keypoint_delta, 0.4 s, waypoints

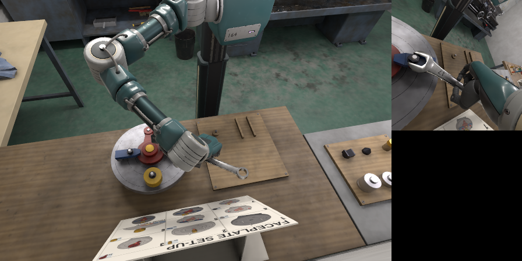R 38 642 344, 7 100 -7, 43 3 90, 7, tips 17 32 107, 18 65 108, 6 45 63, -10 43 56, -22 42 51. Base. Camera 734, 2 82 58, 100 -2 0

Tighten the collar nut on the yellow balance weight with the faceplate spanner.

R496499491501501506497500492t501511494i502489495m500500500r500500500l500500500 B500500500
